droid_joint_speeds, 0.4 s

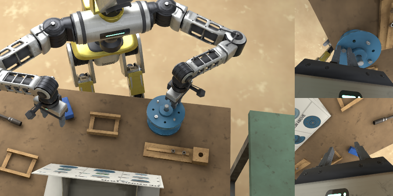R joints 87 68 -65 118 -80 111 -83, 362 -294 961, 0 0 -100, -72 -70 0, 65. L joints 84 51 -75 120 92 -101 105, 371 181 893, -1 -1 -100, 59 -81 0, 20. Torso joints 310. Base. Camera 1249 -288 2466, -50 20 -84, 28 96 6

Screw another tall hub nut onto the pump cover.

[0.00, 0.00, 0.00, 0.00, 0.00, 0.00, 0.00, 0.41, 0.00, 0.00, 0.00, 0.00, 0.00, 0.00, 0.01, 1.00, 0.000, 0.000, 0.000, 0.000]
